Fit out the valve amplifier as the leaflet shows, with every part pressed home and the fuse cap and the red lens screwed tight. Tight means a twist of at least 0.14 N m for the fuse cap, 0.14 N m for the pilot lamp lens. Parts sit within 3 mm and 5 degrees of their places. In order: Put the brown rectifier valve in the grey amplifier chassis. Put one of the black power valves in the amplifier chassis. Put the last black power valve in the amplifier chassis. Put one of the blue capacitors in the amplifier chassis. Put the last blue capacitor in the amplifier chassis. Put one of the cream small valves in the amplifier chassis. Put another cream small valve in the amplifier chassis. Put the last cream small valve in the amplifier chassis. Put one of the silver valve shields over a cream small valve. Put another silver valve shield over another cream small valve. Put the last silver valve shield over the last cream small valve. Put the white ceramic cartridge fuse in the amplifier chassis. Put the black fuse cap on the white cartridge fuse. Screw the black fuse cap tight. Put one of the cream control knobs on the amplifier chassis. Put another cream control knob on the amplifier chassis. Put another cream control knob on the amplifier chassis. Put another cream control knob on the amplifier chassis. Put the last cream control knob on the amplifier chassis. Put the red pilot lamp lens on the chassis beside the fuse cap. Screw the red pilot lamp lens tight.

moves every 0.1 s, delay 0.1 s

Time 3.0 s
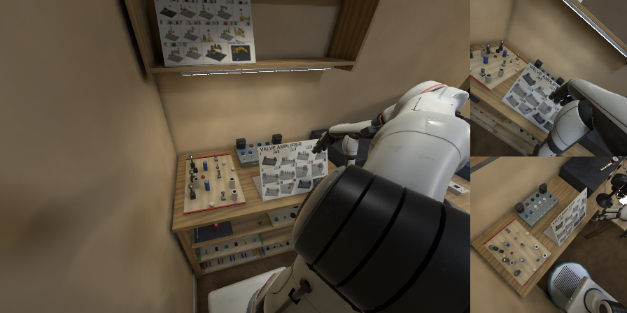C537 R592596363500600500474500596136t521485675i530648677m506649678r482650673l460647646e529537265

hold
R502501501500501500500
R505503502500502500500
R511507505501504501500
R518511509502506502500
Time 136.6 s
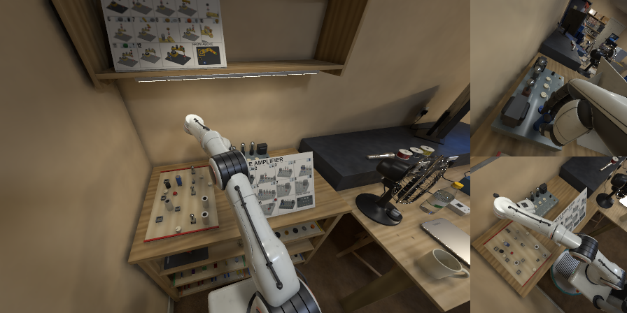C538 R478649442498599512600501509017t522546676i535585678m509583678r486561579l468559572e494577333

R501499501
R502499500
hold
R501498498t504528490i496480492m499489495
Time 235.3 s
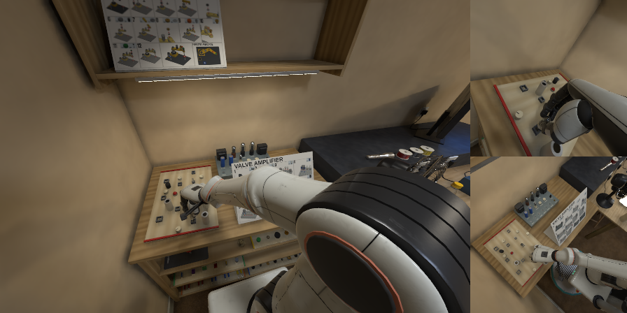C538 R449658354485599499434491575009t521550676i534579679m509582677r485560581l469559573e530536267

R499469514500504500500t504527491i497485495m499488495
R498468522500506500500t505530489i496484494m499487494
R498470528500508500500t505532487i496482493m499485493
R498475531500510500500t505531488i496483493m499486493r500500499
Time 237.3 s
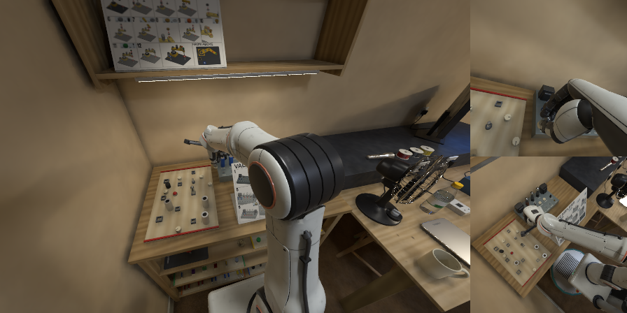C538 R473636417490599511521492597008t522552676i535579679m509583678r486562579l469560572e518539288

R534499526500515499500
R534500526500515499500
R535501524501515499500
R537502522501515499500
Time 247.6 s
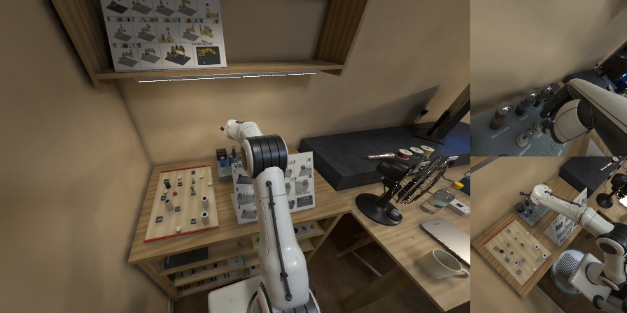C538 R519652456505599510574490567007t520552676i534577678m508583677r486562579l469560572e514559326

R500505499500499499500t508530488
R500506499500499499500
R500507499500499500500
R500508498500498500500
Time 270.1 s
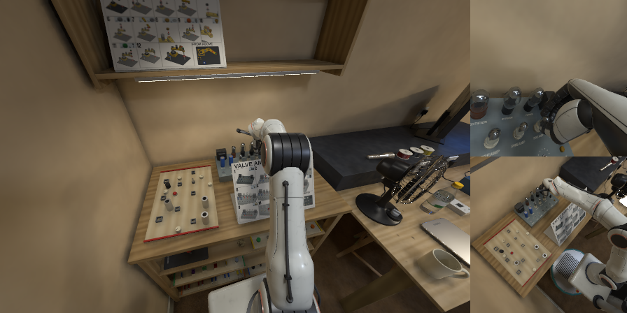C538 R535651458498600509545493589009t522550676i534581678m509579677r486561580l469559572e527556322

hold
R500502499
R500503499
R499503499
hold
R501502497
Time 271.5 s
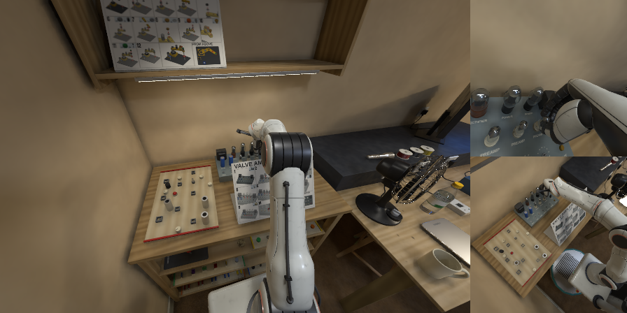C538 R535651457498600510545492589009t522550676i534581678m508578677r486561580l469559572e527555322

R501502500t507522493i496482493m501498500l501500499
R500502499t507523492m501497499
R500503499t507527490i495480491m500495498
R500502499t507530489i495478491m500494497
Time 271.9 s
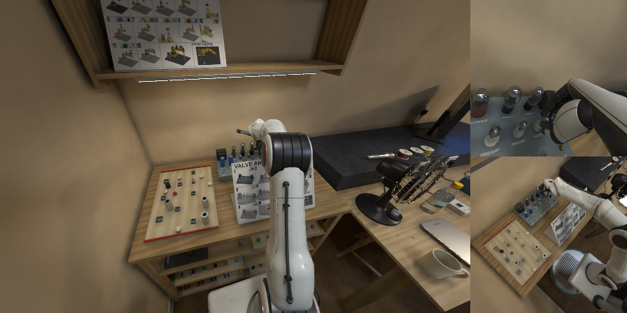C538 R534651459498600510545492589009t522549677i534581678m509579677r485561579l469559572e526555323

R498501499t507531488i495477490m500493497l500500501
Rm500493497
R498500499t506531488
R499500500
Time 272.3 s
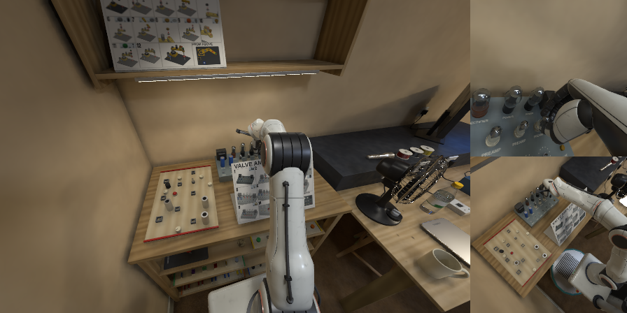C538 R533651459498600510545492589009t522550676i535581678m509579677r485561579l468559572e526556323

R499500500
R499499501
hold
R500500500
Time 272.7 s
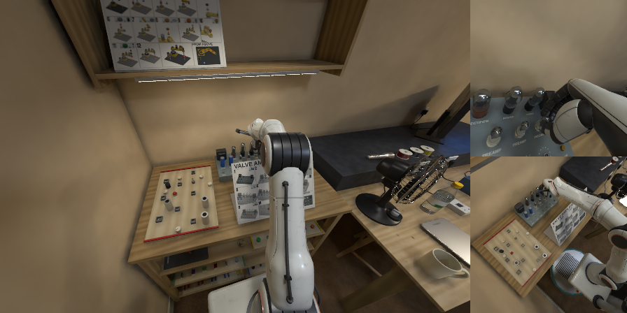C538 R534651458498600509545493589009t522550676i535581678m509579677r485561579l468559572e527556322

R500501499
R500502499
R500503499
R501503498
hold
R500502500
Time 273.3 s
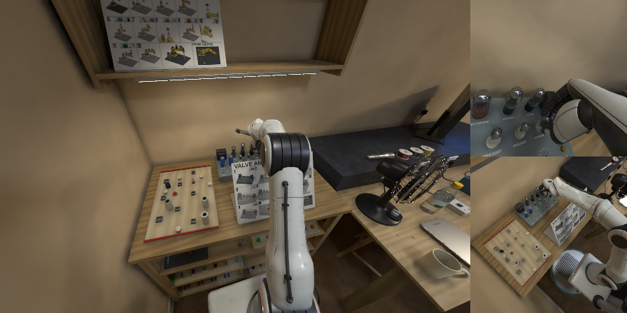C538 R533651459498600510545492589009t522550676i535581678m509579677r485561579l468559572e526556323

R501501500
hold
R502500500
R502500500
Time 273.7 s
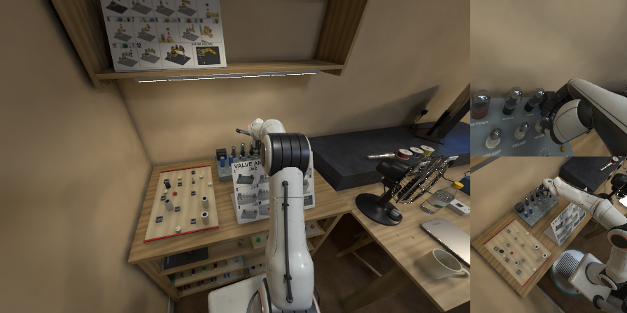C538 R533651459498600510545492589009t522550676i535581678m509579677r485561579l468559572e526556324

hold
R502499499
hold
R501500500
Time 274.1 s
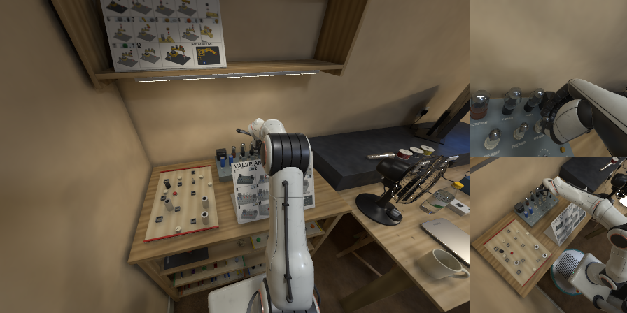C538 R535651459498600509545493589009t522550676i535581678m509579677r485561579l468559572e527556323

R500501500t505530489i494476490m499494498l501500500
R500502499
R500503499
R499503498
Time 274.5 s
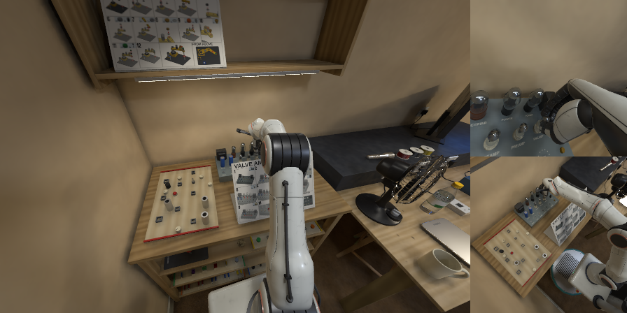C538 R534651460498600510545492589009t522550676i533581678m508579677r485561579l468559572e526556324

R500502498
R502501498
R502501497
R502500497
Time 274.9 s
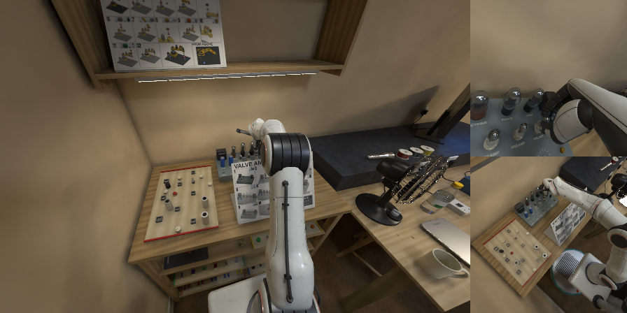C538 R534651460498599510545492589009t522550676i533582678m508578677r485561579l468559572e526556324

R502500497
R502500498
R502499498
R501499498
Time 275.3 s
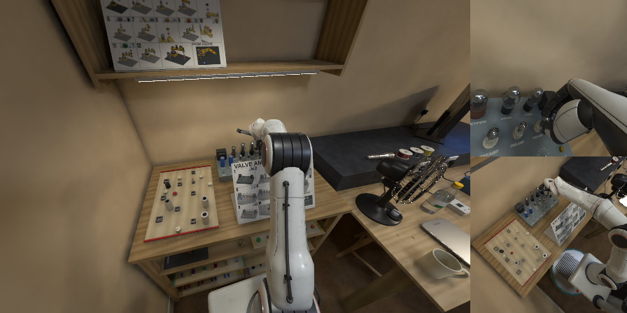C538 R536651458498600510545492589009t522550676i533582678m508578678r485561579l468559572e528556322

R500500498
R499501499
R499503499
R500503499
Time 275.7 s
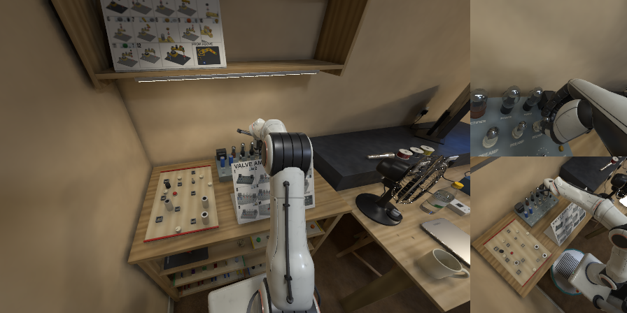C538 R535651459498600510545492589009t522550676i533582678m508578678r485561579l468559572e526556323

R500503499t504530489
hold
R499502498
R499501497
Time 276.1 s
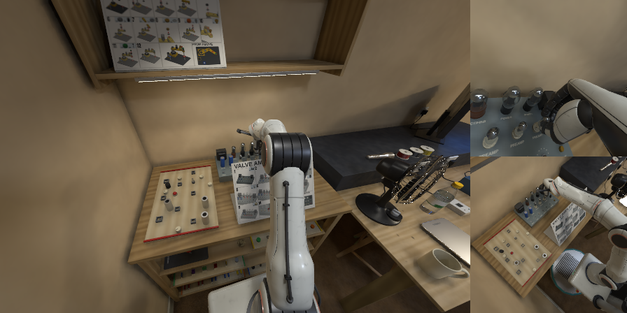C538 R534651459498600510545492589009t521550676i533582678m508578677r485561579l468559572e526556323

R500501497
R500499497
R499500498
R499501499
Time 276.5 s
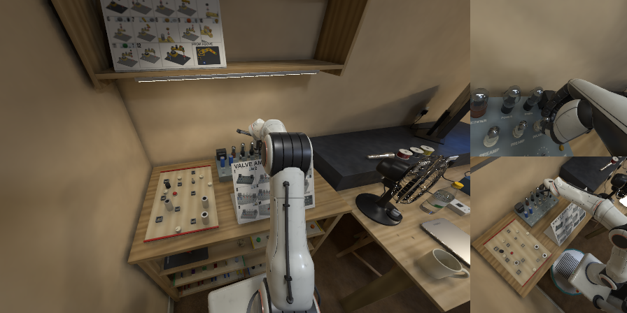C538 R536651457498600510545492589009t521550676i533582678m508579678r485561579l468559572e527555322

R500502499
R500503499
hold
hold
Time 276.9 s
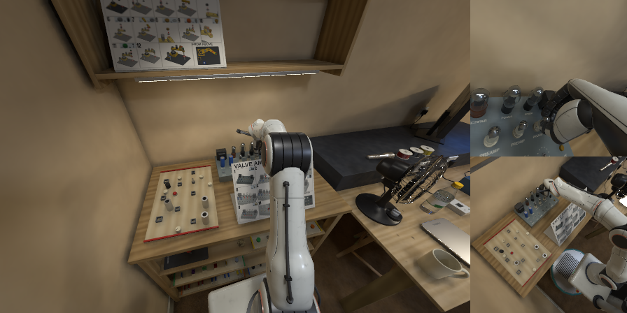C538 R534651459498599510545492589009t521550676i533582678m508578678r485561579l468559572e526556323

R499501497
R499502498
hold
Rt503529489
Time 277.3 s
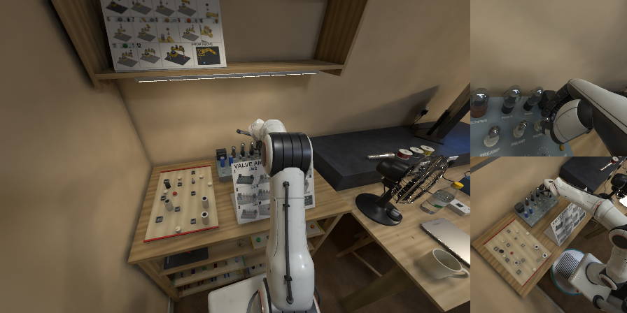C538 R534651459498599510545492589009t521550676i533582678m508578678r485561579l468559572e526555323

R500503498
R500504498
R498503498
R498502498
R499502498
R500502499
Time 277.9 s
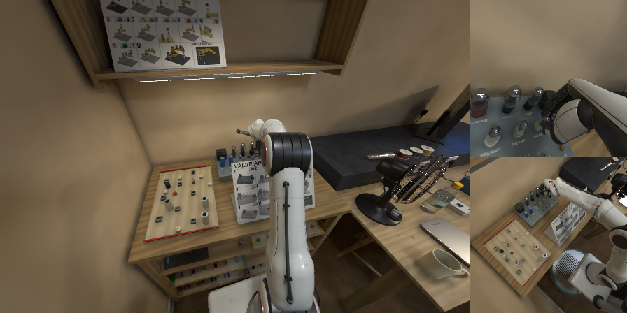C538 R534651459498599510545492589009t521550676i533582678m508579678r485561579l468559572e526555323

R500503499
hold
hold
R498502498
